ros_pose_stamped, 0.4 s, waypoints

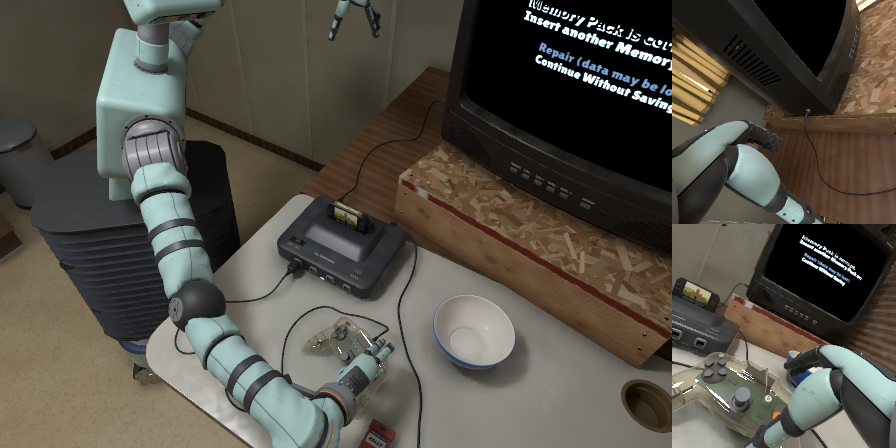R 440 -639 66, 24 50 -83, 84 32 44, 81, tips 13 -10 103, 18 89 104, 3 90 105. L 560 -29 370, 0 0 -100, -100 0 0, 81, tips 13 10 103, 18 -89 104, 3 -89 105. Camera 318 -981 806, 14 67 -73, 98 -21 0
right_pose: {position: {x: 0.4395, y: -0.6385, z: 0.0660}, orientation: {x: -0.505, y: -0.813, z: -0.289, w: 0.034}}
right_gripper: {position: 0.0806}
right_thumb: {thumb_x: 0.0127, thumb_y: -0.0104, thumb_z: 0.1033}
right_index: {index_x: 0.0178, index_y: 0.0891, index_z: 0.1042}
right_middle: {middle_x: 0.0034, middle_y: 0.0896, middle_z: 0.1052}
left_pose: {position: {x: 0.5604, y: -0.0286, z: 0.3701}, orientation: {x: -0.707, y: 0.707, z: 0.002, w: 0.000}}
left_gripper: {position: 0.0806}
left_thumb: {thumb_x: 0.0127, thumb_y: 0.0103, thumb_z: 0.1033}
left_index: {index_x: 0.0178, index_y: -0.0890, index_z: 0.1043}
left_middle: {middle_x: 0.0034, middle_y: -0.0895, middle_z: 0.1053}

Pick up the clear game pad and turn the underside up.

right_pose: {position: {x: 0.4471, y: -0.6226, z: 0.0411}, orientation: {x: -0.506, y: -0.813, z: -0.287, w: 0.032}}
right_thumb: {thumb_x: 0.0126, thumb_y: -0.0102, thumb_z: 0.1033}
right_index: {index_x: 0.0178, index_y: 0.0890, index_z: 0.1043}
right_middle: {middle_x: 0.0034, middle_y: 0.0894, middle_z: 0.1053}
left_pose: {position: {x: 0.5602, y: -0.0283, z: 0.3694}, orientation: {x: -0.707, y: 0.707, z: 0.001, w: 0.000}}
